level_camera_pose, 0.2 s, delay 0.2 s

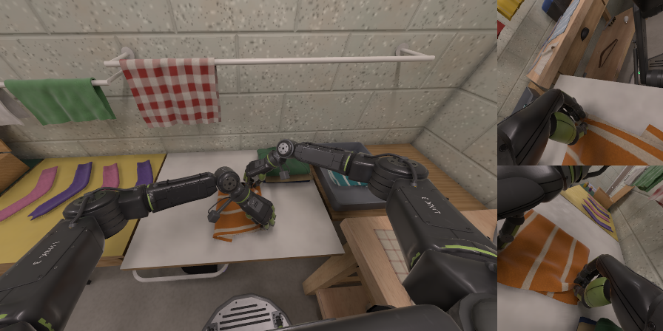R 22 561 439, -6 100 0, -100 -6 4, 0, tips 17 44 122, 21 57 125, 4 54 124, -13 52 121, -28 54 110. L 38 561 272, 9 99 14, -87 1 49, 8, tips 16 -38 123, 21 -60 125, 4 -62 125, -13 -62 121, -28 -64 109. Base. Head -8 45. Camera 586, 0 71 71, 100 0 0
R505640360494600500400494504000t500500500i500500500m500500500r500500500l500500500 L510640318509599514413501549008t500500500i500500500m500500500r500500500l500500500 B500500500 E500500

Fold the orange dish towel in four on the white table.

Rt501511495i499490496m500498499r500501500 L510641318509599514413501549015t499506502i500498501m500500501r500499500l500499500 E499500
